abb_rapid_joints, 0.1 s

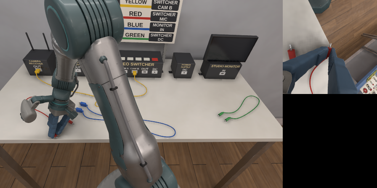R joints -60 23 121 39 47 -38, 147 431 17, -43 18 -88, -82 34 47, 7. Torso joints 34. Base. Camera -135 -13 637, 71 19 -68, 31 -95 5
MoveAbsJ [-60.0,22.8,121.4,39.3,46.8,-37.7], vmax, fine, tool0;
g_MoveTo 6.9;
Set_torso [34.5];
Set_base [0.0,0.0,0.0];

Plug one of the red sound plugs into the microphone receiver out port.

MoveAbsJ [-60.3,22.2,119.6,35.7,48.7,-36.2], vmax, fine, tool0;
g_MoveTo 5.5;
